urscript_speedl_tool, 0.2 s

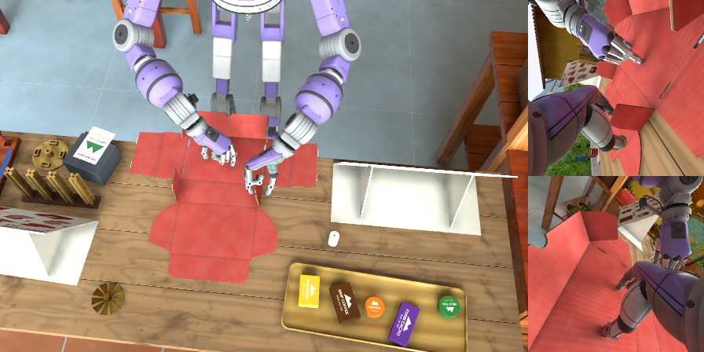R -154 1346 803, -3 99 -15, 94 -2 -33, 49, tips 12 1 124, 15 88 125, 6 44 69, -10 41 61. L -34 1296 670, -6 77 -64, 100 0 -9, 20, tips 15 -21 124, 15 -70 125, 7 -43 74, -10 -40 66. Base. Camera 2142, -1 88 48, 100 2 0

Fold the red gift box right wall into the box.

speedl(in_tool([0.000, 0.000, 0.000, 0.00, 0.00, 0.00]), a=5) # right
rq_move(130) # right
set_thumb([0.002, -0.007, 0.001]) # right
set_index([-0.002, 0.005, -0.001]) # right
set_middle([0.000, 0.000, 0.009]) # right
set_ring([0.000, -0.005, 0.012]) # right
speedl(in_tool([0.000, 0.000, 0.000, 0.00, 0.00, 0.00]), a=5) # left
rq_move(201) # left
set_thumb([0.002, -0.005, 0.002]) # left
set_index([0.000, 0.009, 0.000]) # left
set_middle([0.000, 0.000, 0.000]) # left
set_ring([0.000, 0.000, 0.000]) # left
set_base([0.000, 0.000, 0.00])
